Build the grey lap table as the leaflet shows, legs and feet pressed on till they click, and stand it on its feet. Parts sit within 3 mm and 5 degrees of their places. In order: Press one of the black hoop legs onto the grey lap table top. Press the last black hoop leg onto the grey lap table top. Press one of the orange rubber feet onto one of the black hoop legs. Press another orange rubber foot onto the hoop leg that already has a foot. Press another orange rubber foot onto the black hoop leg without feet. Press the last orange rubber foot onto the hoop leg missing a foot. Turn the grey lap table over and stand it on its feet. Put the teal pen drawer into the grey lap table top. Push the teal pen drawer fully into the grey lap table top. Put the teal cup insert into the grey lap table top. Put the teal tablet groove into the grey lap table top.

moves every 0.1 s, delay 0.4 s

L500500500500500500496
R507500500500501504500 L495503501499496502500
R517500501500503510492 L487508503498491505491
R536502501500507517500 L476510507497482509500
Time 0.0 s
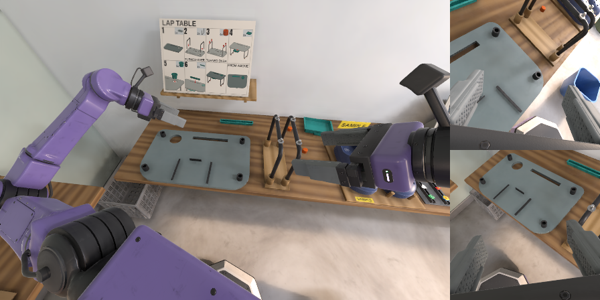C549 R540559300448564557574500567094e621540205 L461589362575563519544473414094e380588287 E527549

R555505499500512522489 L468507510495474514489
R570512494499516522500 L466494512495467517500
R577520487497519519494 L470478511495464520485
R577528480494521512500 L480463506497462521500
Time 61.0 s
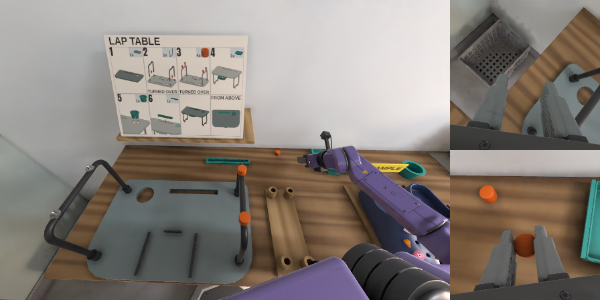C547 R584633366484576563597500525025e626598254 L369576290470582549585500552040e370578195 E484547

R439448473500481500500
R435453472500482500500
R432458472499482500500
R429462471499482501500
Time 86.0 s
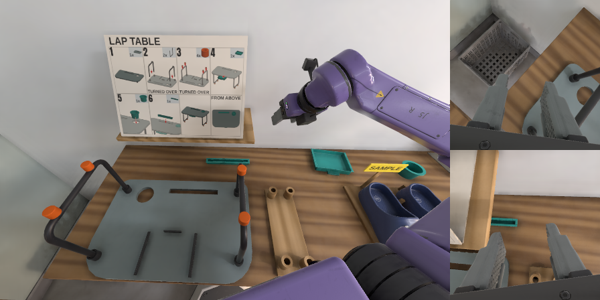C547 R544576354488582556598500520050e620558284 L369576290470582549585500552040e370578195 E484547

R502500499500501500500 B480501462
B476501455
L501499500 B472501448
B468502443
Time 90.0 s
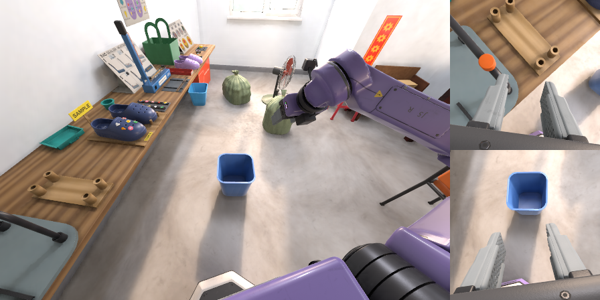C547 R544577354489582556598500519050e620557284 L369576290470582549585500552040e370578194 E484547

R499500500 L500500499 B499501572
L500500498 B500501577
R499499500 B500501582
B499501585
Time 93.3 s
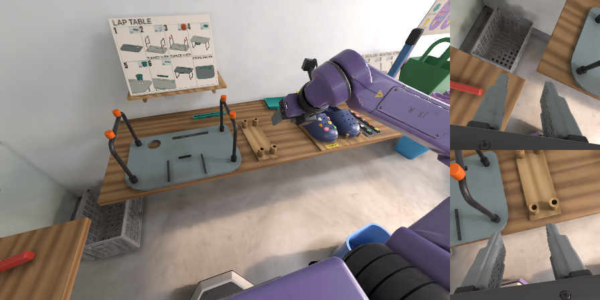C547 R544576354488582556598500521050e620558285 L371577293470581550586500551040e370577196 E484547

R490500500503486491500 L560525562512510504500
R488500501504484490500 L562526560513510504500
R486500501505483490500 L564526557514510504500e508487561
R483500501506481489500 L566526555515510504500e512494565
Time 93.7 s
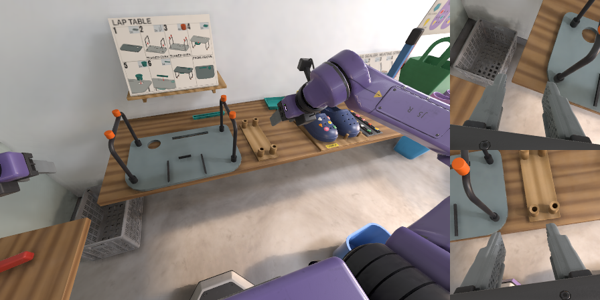C547 R542576354487581557595493530050e620557285 L387585314471575559590501543044e367566212 E484547

R481500501507479488500 L568526553516511504500e517497566
R477501501508477487500 L570525550517511504500e522502567
R474501501509475485500 L572526547518511504504
R469501501510473484500 L574526544519511504500
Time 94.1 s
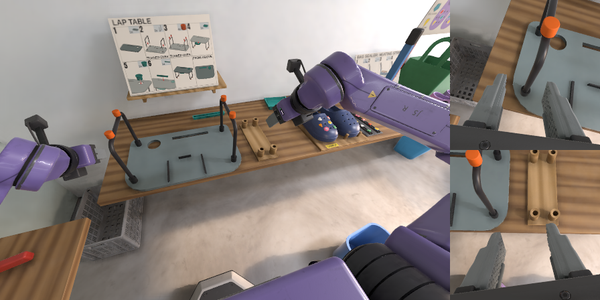C547 R539576355486580558587482546050e618554286 L406593333474565571594501534044e369561231 E484547

R464501500512471482500 L576526541520511504500
R458502500513468481500 L577526537522511504500
R453503500515466480500 L578525533523511503500
R449504501517464478500 L577524528523510502500
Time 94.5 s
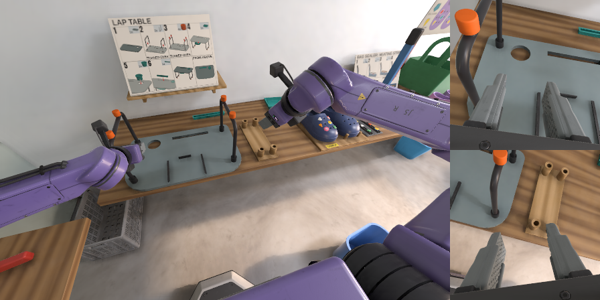C547 R531577355483577561569465563050e615550288 L428601349479550584597500524048e377561253 E484547

R445504500519463478500 L574522523522510501500
R442506499521463477500 L569521518521509501500
R439507498522464477500 L564519514520509501504
R437509498523465477500 L559517510519508500500
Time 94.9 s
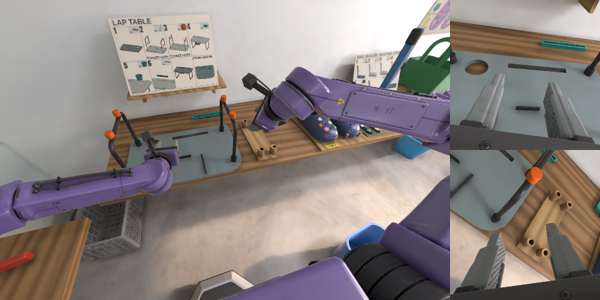C547 R518578355477572565535444575050e609544293 L452609362488529595599501513048e391568272 E484547

R437509497524466478500 L554515508517507500500
R442510497522469481500 L545512505515506500500e537528512
R451509496519474485500 L535509503512505500500e530523508
R467506497513483490500 L522506501
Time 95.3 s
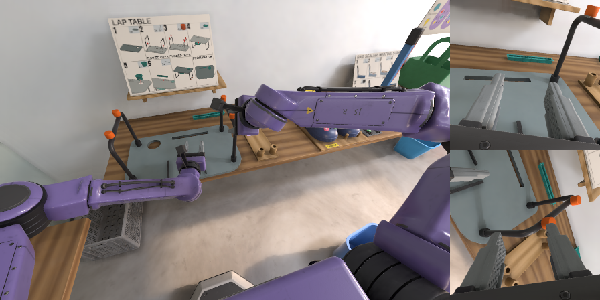C547 R503579355469565569495426567050e601538297 L471615367496510599600500504052e403576281 E484547

L512503500504502500503
hold
L501500500500500500496
L500500500500500500500
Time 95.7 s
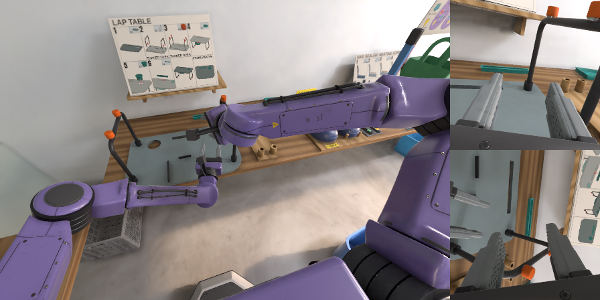C547 R482583354457555572455418537050e585532303 L487620370503491600600500497052e418585286 E484547

hold
hold
hold
Le496510497
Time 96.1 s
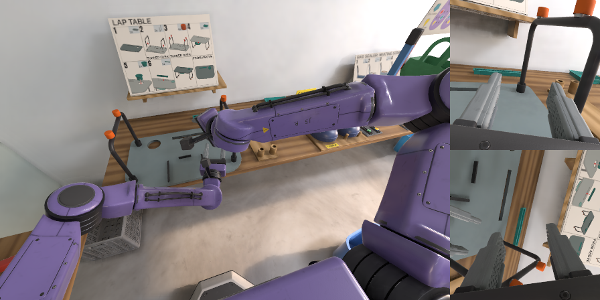C547 R479583354456554572451418531050e584532304 L489620370504489599600500496050e419586286 E484547

L501500500e491525492
Le487540486
Le487549481
Le489552477
Le494553474
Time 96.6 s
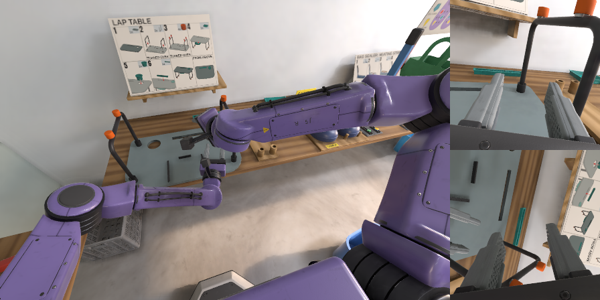C547 R480583354455554572451418531050e584532304 L489620370504489599600501496050e418588286 E484547

Le499553472
R500500500 Le504551470
Le509550469
Le514547467
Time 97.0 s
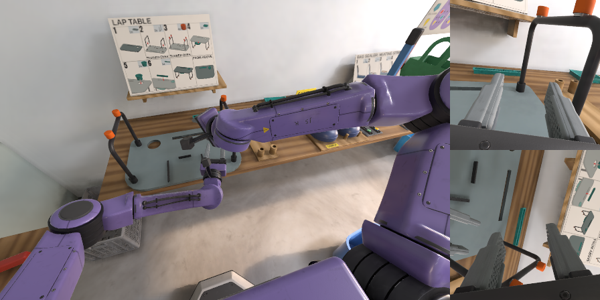C547 R480583354455554572451418531050e584532304 L489620370504490599600500496050e415600281 E484547

Le515540470
hold
hold
hold
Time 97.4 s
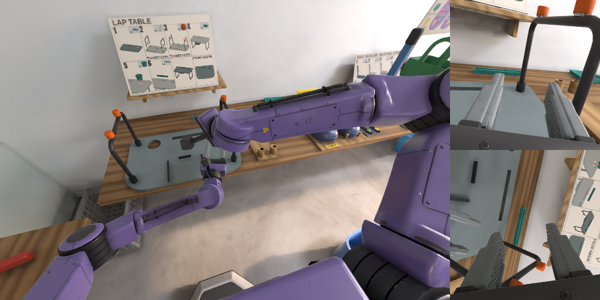C547 R480583354455554572451418531050e584532304 L489620370504490599600501496050e416616272 E484547

hold
hold
Re502505503
Re505516510
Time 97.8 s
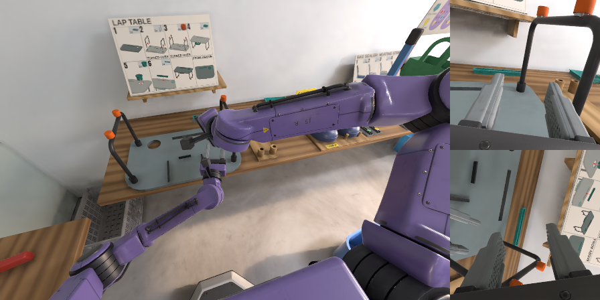C547 R479583354455554572451418531050e584532304 L489620370504490599600501496050e419626265 E484547

Re508528516
Re509537520
Re508541520
Re506541519
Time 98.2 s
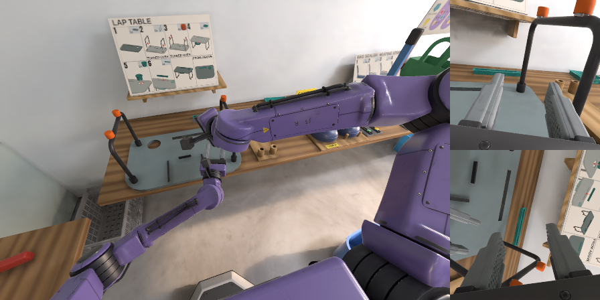C547 R479583354455554572451418531050e584532304 L489620370504489599600501496050e420626265 E484547

Re504542518
Re502542516
Re499543515
Re498543513
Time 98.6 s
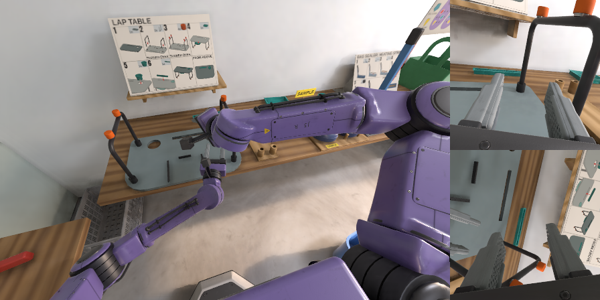C547 R479583354455554571451419531050e587545311 L489620370504489599600501496050e420626265 E484547

Re497535510
hold
hold
hold
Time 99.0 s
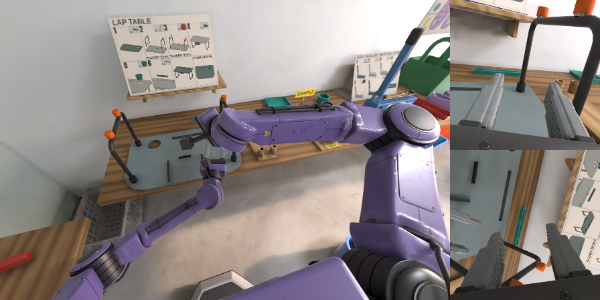C547 R479583354455554571451419531050e588555315 L489620370504489599600501496050e420626265 E484547

hold
R487503499506494496500 L507502500502501499500
R473507498511488492500 L515504501505502499500
R454512496519480487500 L524506501507503499500e519505503
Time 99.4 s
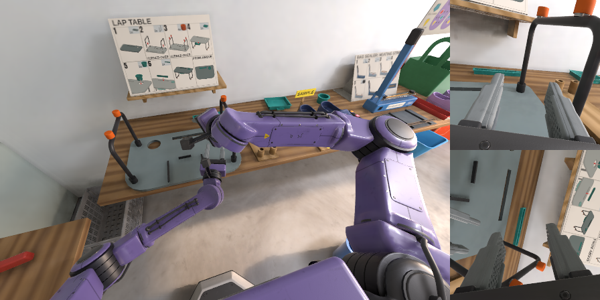C547 R479583354455554572451418531050e587564317 L489620370504489599600501496050e420626265 E484547

R441516495525476483500 L528507501509504499500e523504504
R432519493530473481500 L528508501509504499500e524503504
R428522491532472481500 L527508500510504499500
R425525489534472481500e445505510 L525507500509503499500
R424528487535473482500e441509507 L522506499508503499500
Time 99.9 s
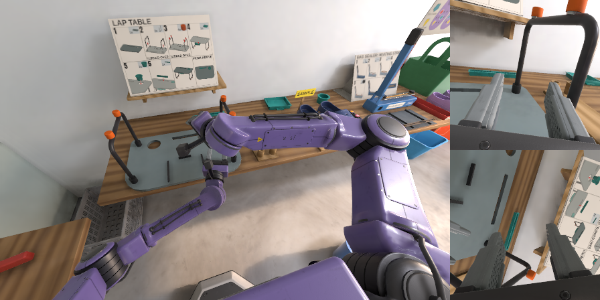C547 R473585354452550572443420518050e583563319 L493621370505485599600500495050e422627266 E484547

R423530486536474483500e439514504 L519504499506502499500
R423531485536476485500e438517500 L515504499505502500500
R424534484537478486500e438522496 L512503499504502500500
R426535484536479488500 L509502500
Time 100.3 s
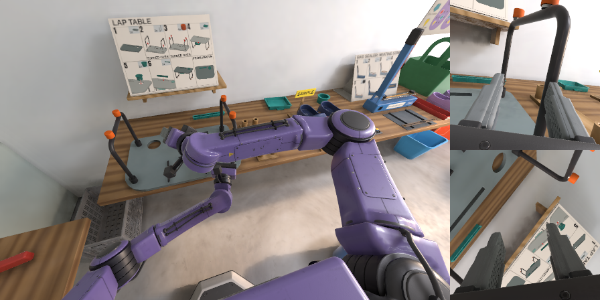C547 R448592351438536570428438469050e562564324 L502624370509474596600500490050e432627268 E484547

R430536487534482490500 L507500504502501499500
R436534492529485492500 L506498510
R445531501520490495500 L506494520
R454526510 L505490528
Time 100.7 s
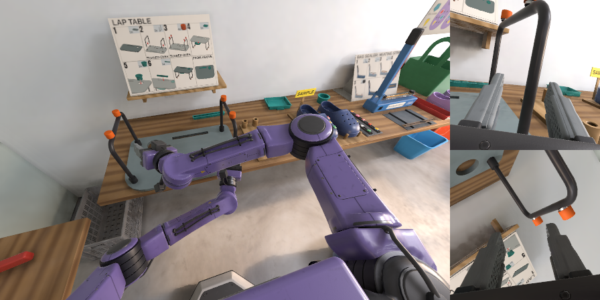C547 R427601347427523565432465436050e547568324 L507625370511469594599500488050e435626269 E484547

R464522516504498499500 L505488532e519485514
R471518517 L504489531e520485513
R477514515 L503491525
R482510512 L502492520
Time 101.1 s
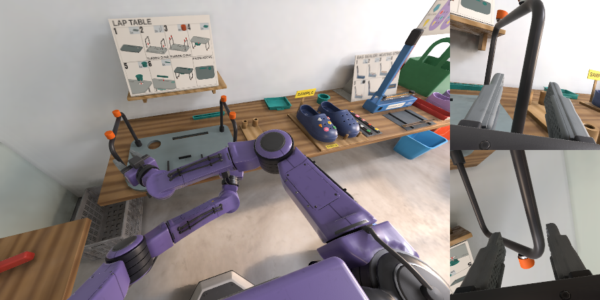C547 R406612345418510557443496418050e529577319 L509625373512467594599499487050e439625270 E484547

R489506508
R495503504500500500460 L501497506500500500460
R499501501500500500460 L500500502500500500460
R500500500500500500460 L500500501500500500460
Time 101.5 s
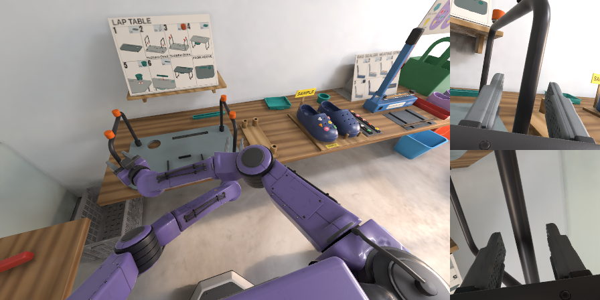C547 R395618349417508556444500417050e519584313 L511621382512467594599499487050e445619275 E484547

R501500501500500500480 L499500500500500500480
hold
hold
hold
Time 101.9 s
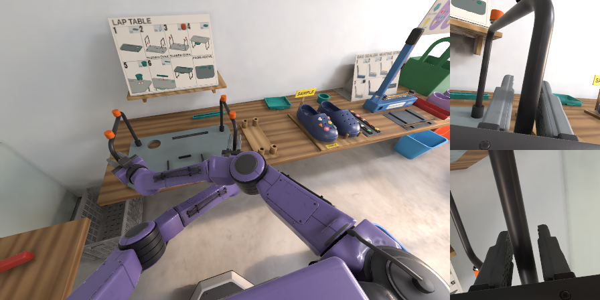C547 R392620351417508555444500417020e516586311 L511620385512467594599500487020e447617276 E484547

R501491501496500499500 L500492500496500499500
R501480500491500498500 L500481499491500497500
R501464499484500496500e507461509 L500466498484500495500
R502452496479500494500e508448508 L501453494479500493500e484505497
R503445493476500494500e507440503 L502446492476500492500
R503444491474500494500e505437497 L503445490475501492500
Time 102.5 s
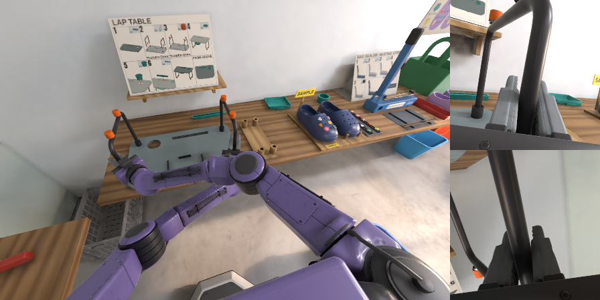C547 R392620351417508555444500417020e516586311 L511620385512467594599500487020e447617276 E484547

R502444491475500496500e503443493 L502450491477501493500
R500443492477499498500 L500458490479501496500
R498439492482499503500 L497471489483501501500
R496432493487499508500 L494482488487501507500
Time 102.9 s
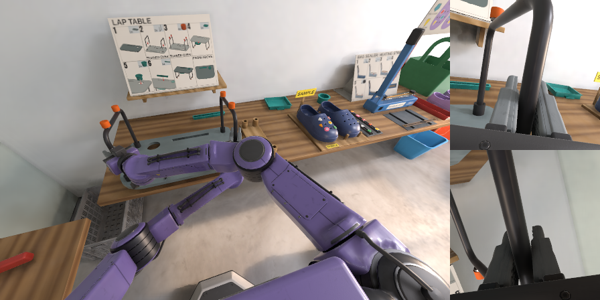C547 R392606351419527552443484419020e518567312 L511607385509491599599491490020e442617276 E484547

R495425493492500514500 L489493488492501513500
R495418495495501518500 L484500488495501517500e482494503
R497415495497501521500 L479505486497501520500
R499413494497501523500 L475508485498501522500
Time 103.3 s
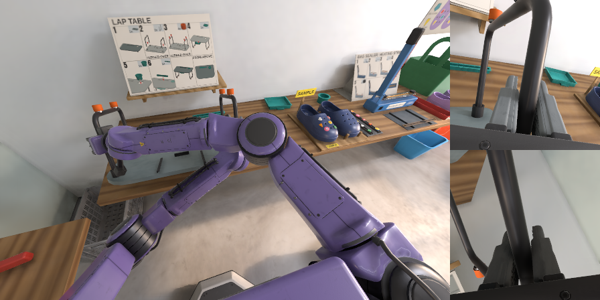C547 R392590348419541543443466425020e519554310 L511595382510514598599486492020e441611280 E484547

R504414493497502524500e512493504 L472511482498501523500
R508415493498502525500e512499507 L468514481498502525500
R513418494498503526500 L465517479498503526500
R517422494498503527500 L461520478498503527500
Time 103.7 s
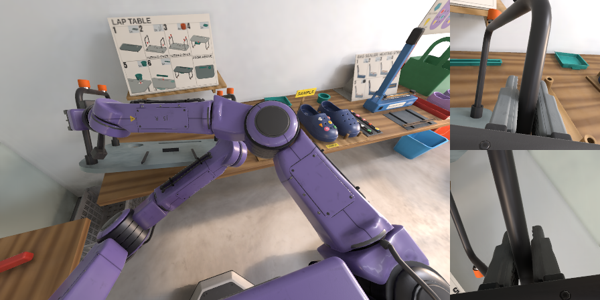C547 R391565347413528541450451429020e522548309 L506595378508523597600503491020e434609281 E484547

R522427493498503528500 L457523476498504527500e455497487
R527432493498504528500 L454525474498504528500e453497484
R534438493498504528500 L451528472498504529500e452497480
R539445494498504529500 L448529471497504530500e451494477
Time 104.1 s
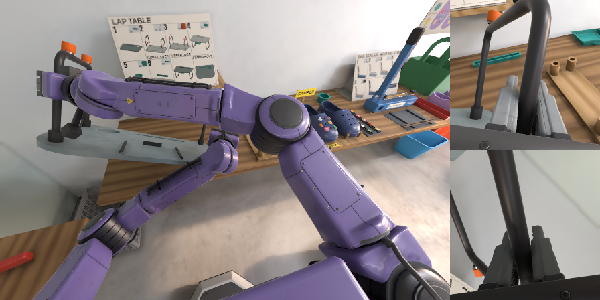C547 R392542345410509542462437432020e524548310 L498600373504528596596526489020e425608280 E484547

R545454494497504529500 L445532470497504531500
R549463495497503530500e511542513 L442534470496504531500
R555475495496503530500e516547513 L440537470495504531500
R558486496496502530500e516554510 L438539469494503531500e457491466
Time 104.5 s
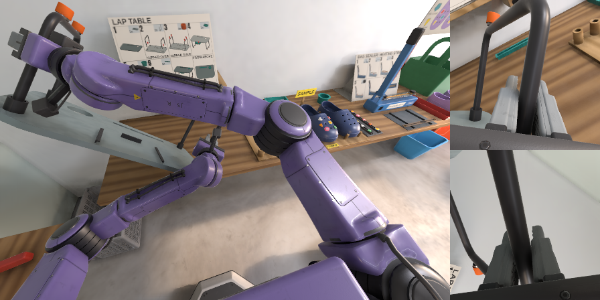C547 R401519344414480547483425436020e529556316 L482610364498532595581556483020e407606274 E484547

R563500496495501530500e519560508 L437542469494502531500e462490465
R566513497495501530500 L437545468493501531500e466494465
R569525497494500530500 L437544469493499532500e471494467
R571532498494499531500 L437541470493498532500e476494469
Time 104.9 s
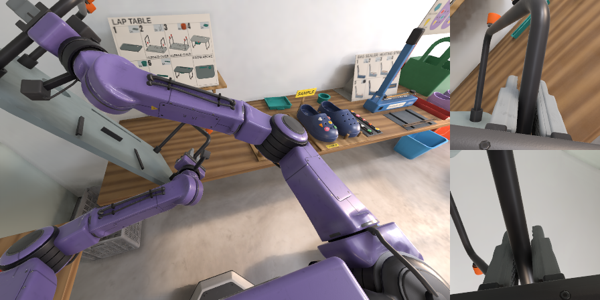C547 R416509343427456552507420441020e534570320 L464621355490535593558578477020e393604264 E484547

R572534498495496531500 L437530470493495532500e480491474
R573532499495494531500 L438517471493493532500e483489478
R572529499496492531500 L441502472494491532500e486487483
R572528500496491531500 L444490473495490531500e488487485
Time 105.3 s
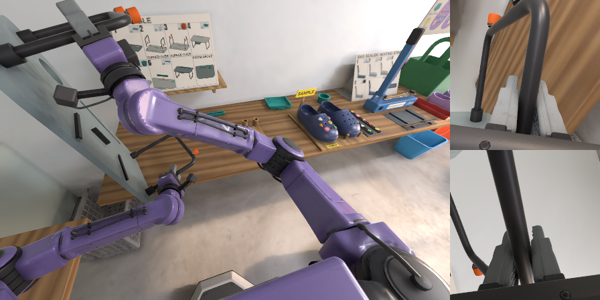C547 R434512343443440556530421446020e539586321 L447634346481536591533590471020e384602256 E484547

R570532501497490531500 L448483475497489531500e490488488
R568539502498490531500 L451480477498489531500
R566549503499490531500 L457480479499489531500
R564557504500490531500 L462481481500490531500
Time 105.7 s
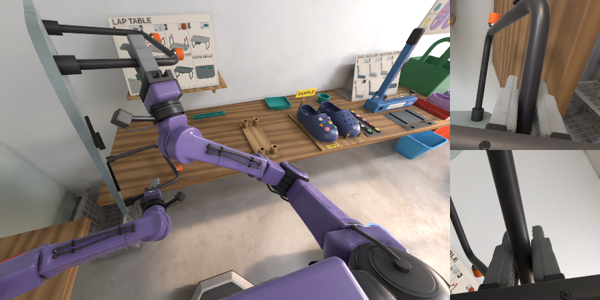C547 R460524344465426558562436455020e552610315 L425642336461532586499593464020e378598247 E484547

R561566505500491530500 L467483483501491531500
R558573505500492530500 L472484485501492530500e500502497
R554580506499493530500 L478487487500493529500
R551585507499495529500e516524466 L483489488500495528500
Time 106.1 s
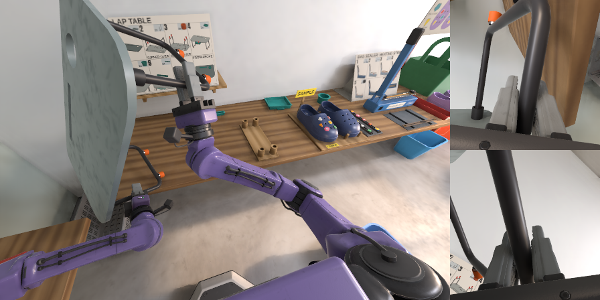C547 R481537346485419557584460464020e566621307 L410636328442518580472587460020e375595244 E484547

R546590508498496528500e507524466 L488491491499496527500
R543593509496497527500e500524466 L493492493497498526500
R538594509495498526500e494523469 L497493496496499525500
R534594509494498525500e490521472 L501494497495500524500
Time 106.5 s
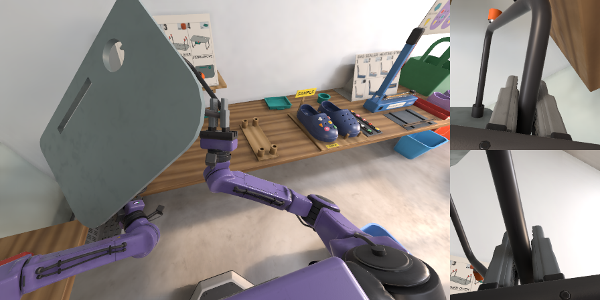C547 R499561348507418556595489472020e576628297 L402632324433498574449574456020e375596243 E484547

R529593508494498524500e485518475 L504496499495500523500
R525590508493498523500 L507496500495500521500
R522587508493498522500 L509497502495500520500
R518579507494498520500 L511497503496500518500
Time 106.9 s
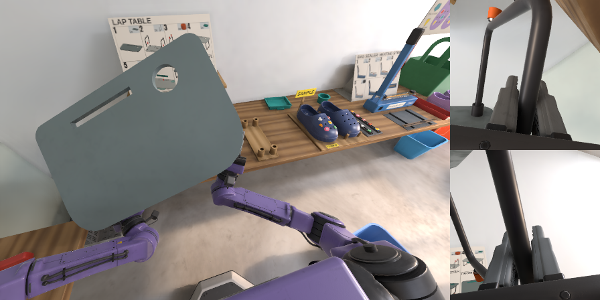C547 R513591351527424559596515474020e576636287 L400631322433481572432555452020e376598243 E484547

R513556505496499515500 L509497502497501513500
hold
R503508500499499505500
L501497499501501501500
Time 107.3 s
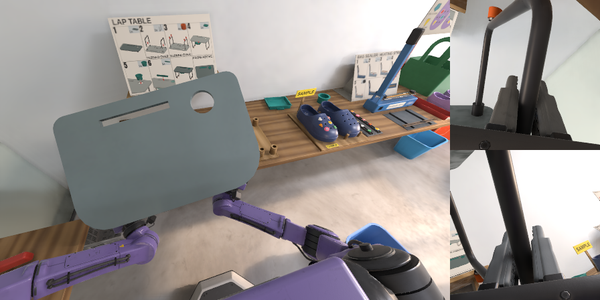C547 R521620354543436564590535474020e570640281 L402630322438470573422534448020e377601243 E484547

hold
hold
hold
R500497502499500502500 L499495501500500500500
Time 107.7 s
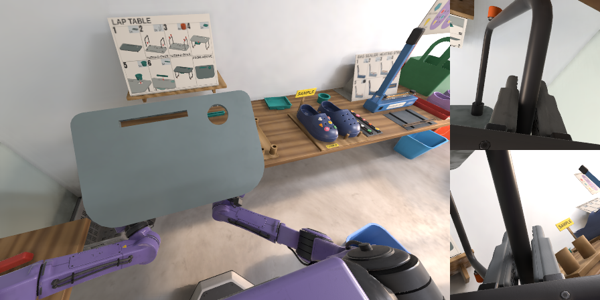C547 R523632355548442566587542473020e568641280 L403630322441467574419526447020e377602244 E484547

R499497504497500501500 L499493504497500500500
R498496507493500500500 L498492507494500499500
R498494509490500498500e505499502 L497492510490500497500
R497491512486499497500 L496491514486500496500
R496489515483499496500 L496490517483500495500
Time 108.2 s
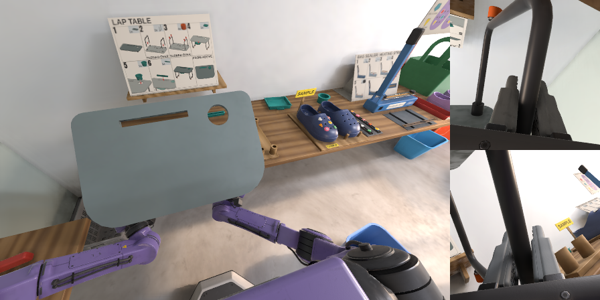C547 R523632355549443566587542473020e568641280 L403630322441467574419526447020e377602244 E484547

R495489519480499495500 L495490520480501494500
R495489521478499495500 L494490523478501493500
R494490522478499495500 L494492524477501493500
R494492522478499495500 L494494524477501493500
